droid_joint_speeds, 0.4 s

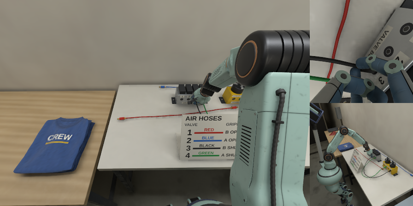R joints 20 30 104 18 18 -23, 537 -187 60, 36 -7 -93, 91 -20 37, 17, tips 0 27 98, 9 -6 139, -9 -7 139. Torso joints 281. Base. Camera 47 193 670, 66 -15 -74, -22 -98 0

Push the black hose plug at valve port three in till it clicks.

[0.01, 0.02, -0.02, 0.00, 0.01, -0.01, 0.99, 0.000, 0.000, 0.000, 0.000, 0.000, 0.000, 0.000, 0.000, 0.000, 0.000, 0.000, 0.000, 0.000]
